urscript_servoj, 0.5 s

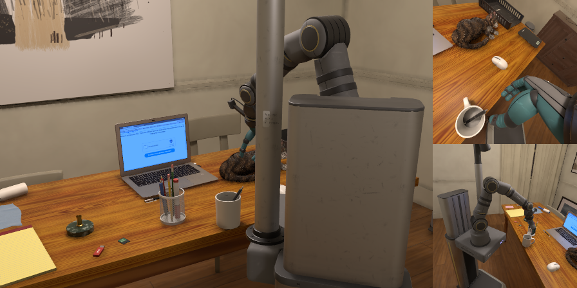R joints -55 12 -7 116 -17 44 103, 343 292 221, -19 39 -90, 72 -56 -40, 43, tips 13 11 105, 17 67 105, 3 67 105. Torso joints 573. Camera -903 6 658, 91 28 -30, 29 -96 -2
servoj([-0.9675, 0.2109, -0.1264, 2.0162, -0.2941, 0.7621, 1.8035])
rq_move(118)
set_thumb([0.013, 0.011, 0.105])
set_index([0.017, 0.067, 0.105])
set_middle([0.003, 0.067, 0.105])
set_torso([0.573])

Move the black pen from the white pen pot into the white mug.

halt
